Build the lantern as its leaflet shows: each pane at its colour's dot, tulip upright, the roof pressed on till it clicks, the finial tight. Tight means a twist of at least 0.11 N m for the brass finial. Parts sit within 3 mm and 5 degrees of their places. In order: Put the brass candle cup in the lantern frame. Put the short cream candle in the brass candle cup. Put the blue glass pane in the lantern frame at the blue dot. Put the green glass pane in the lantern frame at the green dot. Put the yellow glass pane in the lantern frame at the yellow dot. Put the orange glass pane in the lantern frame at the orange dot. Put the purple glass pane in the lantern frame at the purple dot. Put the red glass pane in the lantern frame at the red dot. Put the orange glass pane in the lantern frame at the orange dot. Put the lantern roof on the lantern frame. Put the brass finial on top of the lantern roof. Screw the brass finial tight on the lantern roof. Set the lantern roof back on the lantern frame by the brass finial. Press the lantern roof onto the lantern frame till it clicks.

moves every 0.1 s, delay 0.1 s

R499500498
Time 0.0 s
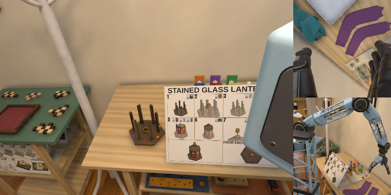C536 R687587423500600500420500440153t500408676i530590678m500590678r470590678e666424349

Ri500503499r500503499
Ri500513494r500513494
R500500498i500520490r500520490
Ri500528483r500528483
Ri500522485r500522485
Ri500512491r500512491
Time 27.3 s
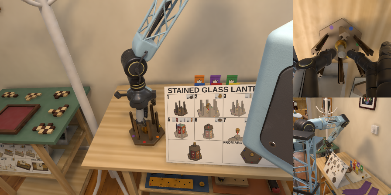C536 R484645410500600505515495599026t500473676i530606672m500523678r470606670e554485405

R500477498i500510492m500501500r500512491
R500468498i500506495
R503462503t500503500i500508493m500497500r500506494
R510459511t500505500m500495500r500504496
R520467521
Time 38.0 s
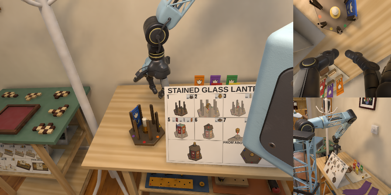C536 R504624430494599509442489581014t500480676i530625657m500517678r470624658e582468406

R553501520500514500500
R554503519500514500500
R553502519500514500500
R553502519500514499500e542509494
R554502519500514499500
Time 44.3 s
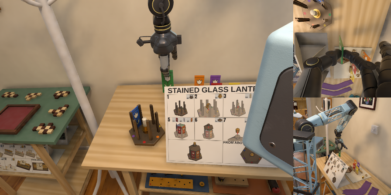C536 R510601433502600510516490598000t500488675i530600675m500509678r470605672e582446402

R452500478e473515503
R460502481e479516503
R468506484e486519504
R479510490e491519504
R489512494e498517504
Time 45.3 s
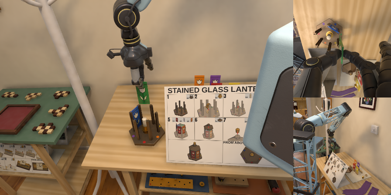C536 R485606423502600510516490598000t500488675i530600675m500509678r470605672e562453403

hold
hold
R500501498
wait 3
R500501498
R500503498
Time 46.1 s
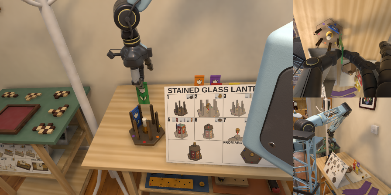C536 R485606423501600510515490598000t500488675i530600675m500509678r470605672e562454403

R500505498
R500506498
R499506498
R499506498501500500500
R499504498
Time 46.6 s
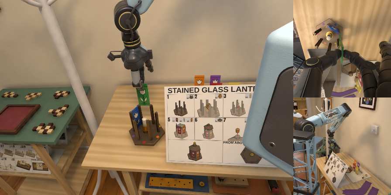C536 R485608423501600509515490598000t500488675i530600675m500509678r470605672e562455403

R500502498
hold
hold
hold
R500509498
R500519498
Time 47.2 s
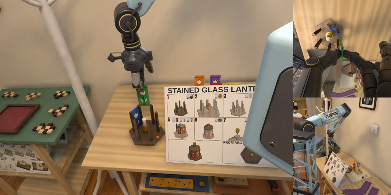C536 R485609423501599510515490598000t500488675i530600675m500509678r470605672e561456403

R500532498
R500539498
R500540498
R501537497
R500530498
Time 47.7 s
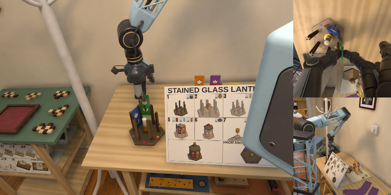C536 R485624423502600510515490598000t500488675i530600675m500509678r470605672e558467404

R501525498t500508497m500487495r500502498
R500517499t500503499m500496498r500501499
R500512499t500499500m500501500r500501500
R500506499
Rt500499500
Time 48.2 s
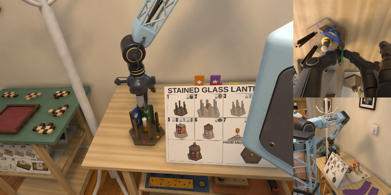C536 R485636423502599510515490598000t500487676i530600675m500510678r470602674e555476405

Rm500501500
Rt500497500i500502499m500504500
Rt500493499i500509494m500507500r500508495
Rt500493499i500514491r500513491
Rt500496500i500518487
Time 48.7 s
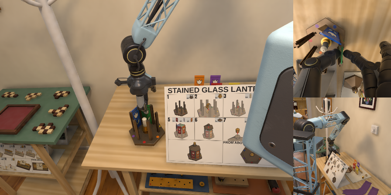C536 R485636423501599510515490598007t500483676i530602673m500514678r470606671e555477405

Ri500515489r500507494
R500496498i500511492r500506495
R502488498i500506495
R508479500500500499500i500503497
R517473504r500505496
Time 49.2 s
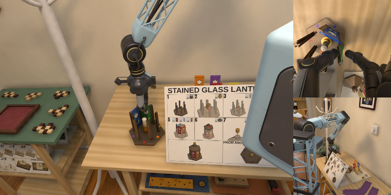C536 R485634423501599510515490598015t500479676i530623659m500518678r470618663e555475405

R529476506r500505496
R541484509500501498500i500501499r500505496
R550494510e543494504
R553500512499501497500e547500504
R556502513
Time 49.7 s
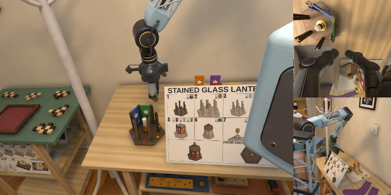C536 R501625427503599510516489598015t500479676i530624657m500518678r470624658e568464405

R555501512499501498500
R554502512500501498500
R552503511500501497500
R552503512500501497500
R552501513
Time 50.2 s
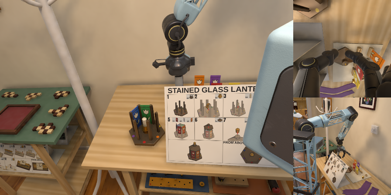C536 R529626433507599509517490598015t500479676i530624657m500518678r470624657e586460405

R554500513500501498500e542505496
R554501512500501497500e540508496
R553503511
R552503512500501498500
R552502512500501498500
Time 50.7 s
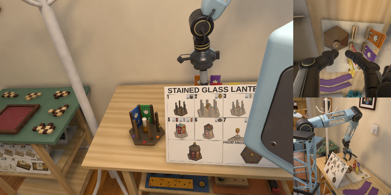C536 R556626440511599508518490598015t500479676i530624657m500518678r470624657e603458402

R551501512500501498500
R548502511500501498500
R543503510500501498500
R536504508500501498500
R529505506500500498500
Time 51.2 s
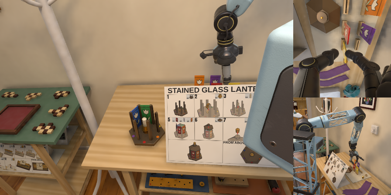C536 R582627447514599507519490598015t500479676i530624657m500518678r470624657e617458399

R521506504
R513507501500500499500
R507506499
R502503499
hold
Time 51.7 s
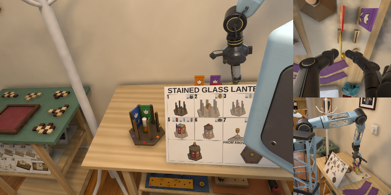C536 R592630449515599507519491598015t500479676i530624657m500518678r470624657e621461398

hold
hold
R499506498
R499512498
R499515498
R500514498t500502500m500499500
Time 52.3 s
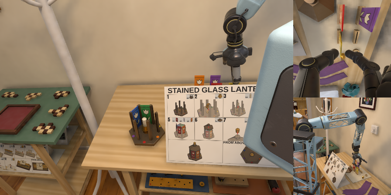C536 R592633449515599507519490598015t500479676i530624657m500518678r470624657e621463398

R500511498t500505500m500495500
R499508498
Rt500505500m500495500
R499502497t500505500m500495500
Rt500505500m500495500
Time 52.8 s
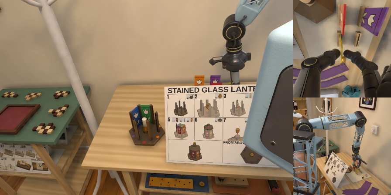C536 R592638449515599507519490598006t500484676i530624657m500513678r470624657e620467399

Rt500505500m500495500
Rt500502499m500497498
Rt500505497i500497503m500490495r500497503
Rt500509495i500494505m500484492r500493506
R500495498t500511495i500493506m500483492r500493506
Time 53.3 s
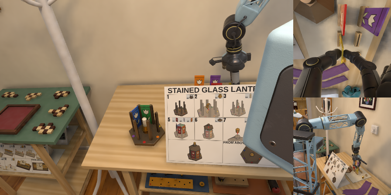C536 R592638449515599507519490598000t500487676i530623658m500510678r470623658e620467399

R499485498i500492506r500492506
R499471498i500492506r500492506
R500459497i500492506r500492506
R496452496500501500500i500492505r500492505
R489451494500503500500i500492505r500492505
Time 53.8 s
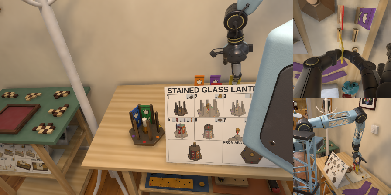C536 R592625449515599507519490598000t500488675i530611667m500509677r470611668e621458397

R474459490500507500500i500492505r500494504
R457473485500512499500i500492505r500493504e484493503
R446486480499515499500i500492504r500495503e475504509
R443493478499516500500i500493504r500498501
R444494478500517500500i500494502r500498501
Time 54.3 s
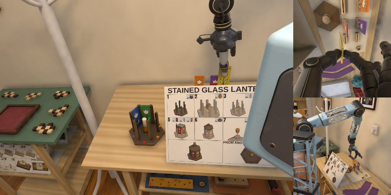C536 R574610443517599504536490593000t500488675i530599674m500509677r470601674e614444396

R444495478500517500500
R444495479500516500500
R444495480500516500500
R444495480500516500500
R444495479500516500500
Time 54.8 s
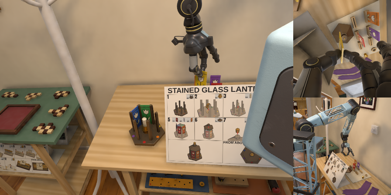C536 R546607433517599500562489578000t500488675i530594676m500509677r470600675e595443400

R444495479500516500500
R445493479499516500500
R445492479500516500500
R446493478500516501500
R448494478500515501500
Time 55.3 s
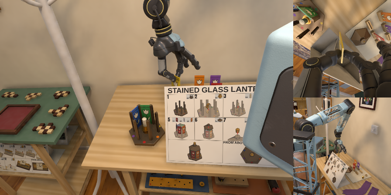C536 R517603424516598495581489557000t500488675i530594676m500509677r470600675e575444401

R453494480500514500500
R459497483500512500500
R467504486500509500500
R478509490500506501500
R489512494500503501500
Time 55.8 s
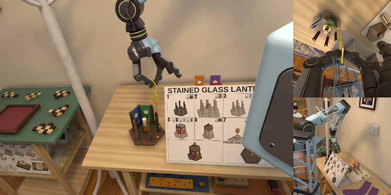C536 R496603416515598491592490539000t500488675i530594676m500509677r470600675e560446400

R497510497
hold
hold
hold
R499501499
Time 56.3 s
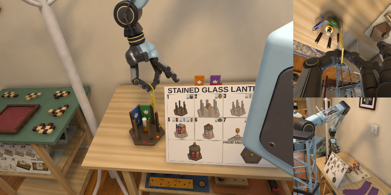C536 R495606415514599491592490537000t500488675i530594676m500509677r470600675e558450401

R499503499
R499505498501500499500
R500506498
R499506498
R500506498
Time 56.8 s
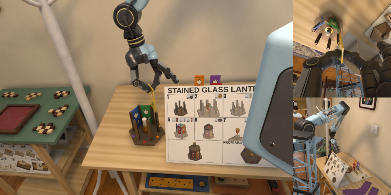C536 R495608415515599491592489537000t500488675i530594676m500509677r470600675e556451401

R500505498
R500500498
hold
hold
R500500498
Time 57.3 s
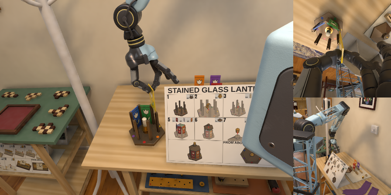C536 R495608415515599492592489537000t500488675i530594676m500509677r470600675e556451401

hold
hold
R500498498
R500497498
R499497498
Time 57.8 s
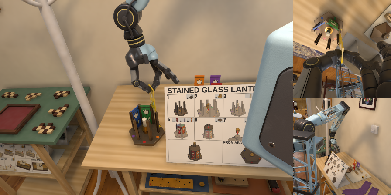C536 R495607415515599492592490537000t500488675i530594676m500509677r470600675e556451401

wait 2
R500500498
hold
R500501498500500499500
R499502498499500499500
R499503497
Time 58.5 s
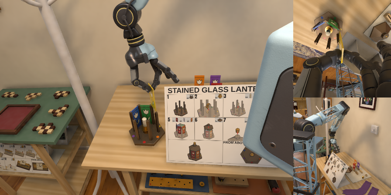C536 R495607415515598491592489537000t500488675i530594676m500509677r470600675e556450401

R499504498
R500505498
R500505498
R500504499
R499502499
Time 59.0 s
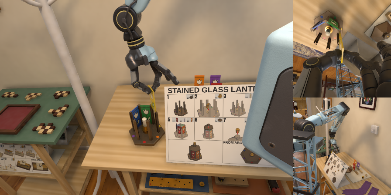C536 R495609415515598490592489537000t500488675i530594676m500509677r470600675e556452401

hold
hold
hold
R500510498
R500520498
R500532497
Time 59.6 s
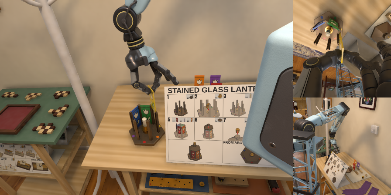C536 R494610415515598491592489537000t500488675i530594676m500509677r470600675e556453401

R499538498
R499540498
R499537499
R499530498
R499524498t500507497m500488495r500499500
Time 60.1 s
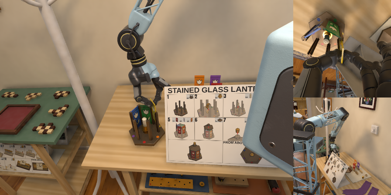C536 R494628415516598490592489537000t500488675i530594676m500509677r470600675e552468403

R499517498t500503499m500496498
R499512498t500499500m500500499r500501500
R500506498m500500499r500501500
Rt500499500m500500499
Rt500498500
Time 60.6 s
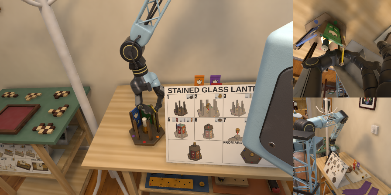C536 R494637415516598490592489537001t500487675i530594676m500512678r470600674e550475404

Rt500496500i500504498m500503500r500503498
Rt500493500i500512494m500506500r500510494
Rt500495500i500516491m500507500r500517489
Ri500520488m500504501r500517488
R500496498i500514491
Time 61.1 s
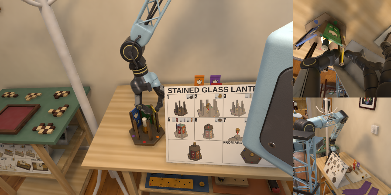C536 R494636415515598490592489537012t500482675i530604671m500517677r470609669e550475404

R500487498t500499500i500510493r500509493
R503477503500499500500i500508494r500506495
R509471510499496499500
R519475520499491499500i500504496r500502498
R530487529498486499500
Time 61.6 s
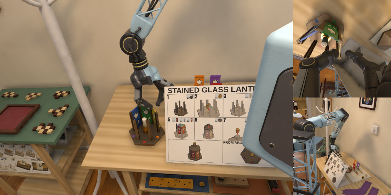C536 R496628417516598491591489539015t500480675i530623658m500518678r470623658e553469404

R538498535498483499500i500501499e536509507
R540502536497482499500
R538502536498482498500i500501500
R538502537498482498500
R538502537499482498500
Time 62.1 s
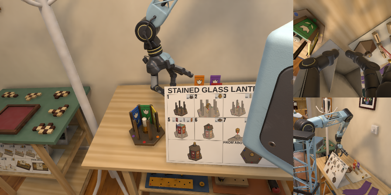C536 R514625434520598492576490564015t500480675i530625656m500518678r470624657e567469406

R540502536499482498500
R539501536499482498500
R539500536499483498500
R537499535499483498500
R537500534500482498500
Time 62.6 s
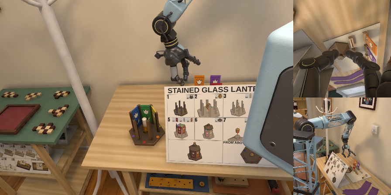C536 R534626453525597495552491585015t500480675i530625657m500518678r470624657e579473407

R535501532500483497500
R532502529500485497500
R526504524500488498500
R522506520501490499500
R515508513501492499500
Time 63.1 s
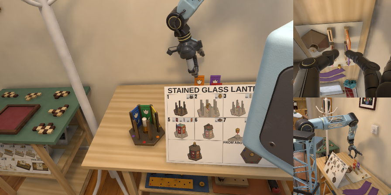C536 R552627470529596501526491596015t500480675i530625657m500518678r470624657e587477407

R508508506
R503506502
R501503500
hold
R499500498500499500500
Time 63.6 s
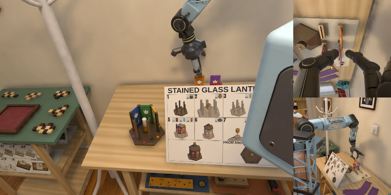C536 R556630474529596503519491598015t500480675i530625657m500518678r470624657e589480407

hold
hold
R500504499
R500510499501500500500
R500514499
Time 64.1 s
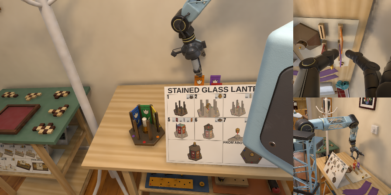C536 R556631474529596503518491598015t500480675i530625657m500518678r470624657e589481407

R500513499t500501501m500498500
R499510499t500504501m500495500
R499507498t500504500m500495500
R499504498t500506500m500494500
Rt500506500m500494500
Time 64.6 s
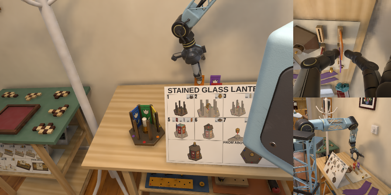C536 R556637475529596504518490598009t500483676i530624657m500515678r470624657e587486407

Rt500505500m500494500
Rt500505500m500495500
Rt500504498i500499500m500493497r500499501
Rt500508496i500496503m500487493r500493506
Rt500511494i500493506m500482490
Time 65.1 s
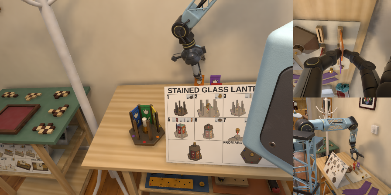C536 R556637475529596504518490598000t500487677i530624658m500510679r470624657e587486407

R499494498t500508496i500492506m500487493r500492506
R499485498t500506497i500492506m500490495r500492506
R498473498t500504498i500492506m500492497r500492506
R497462495500498500500t500503499i500492505m500494498r500492505
R490457486500494500500t500503499i500492505m500495498r500492505e504471499
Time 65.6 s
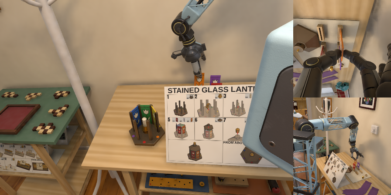C536 R556632474529596504518490598000t500488676i530613666m500510678r470613666e588481407

R479461473500489500500t500502499m500495498e499468498
R468470462500485500500i500498501m500496498r500498501e492470497
R464477457499483499500i500502499r500502499e489477497
R463480455499483499500i500504498r500504497
R463481454499483499500t500502499i500505497m500497499r500505497
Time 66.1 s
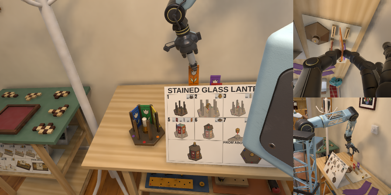C536 R545614462528596510498490599000t500487676i530606670m500510678r470606671e586460405

R463482453499482500500i500504497r500505497
R461483453499482500500i500503498r500504497
R462483455500482500500i500503498r500503498
R464484456500482500500
R465484457499482500500i500502499r500502499e489489496
